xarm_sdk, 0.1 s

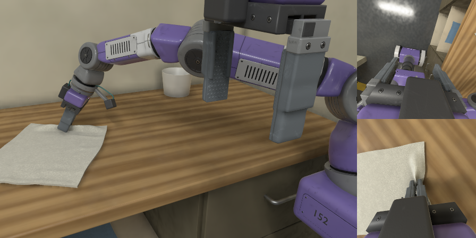R 522 -684 20, 41 -23 -88, -48 -88 0, 9. L 425 -58 286, 0 0 -100, 0 -100 0, 94. Camera 614 151 387, -44 -81 -40, -88 47 3
right.set_servo_cartesian([522.3, -683.6, 20.1, 179.9, -28.2, -28.5])
right.set_gripper_position(78)
left.set_servo_cartesian([425.4, -58.0, 285.9, 180.0, 0.0, -0.1])
left.set_gripper_position(850)

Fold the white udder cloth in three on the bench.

right.set_servo_cartesian([522.2, -683.9, 18.1, 179.9, -28.1, -28.5])
right.set_gripper_position(52)
left.set_servo_cartesian([425.5, -58.4, 286.0, 180.0, 0.0, -0.1])
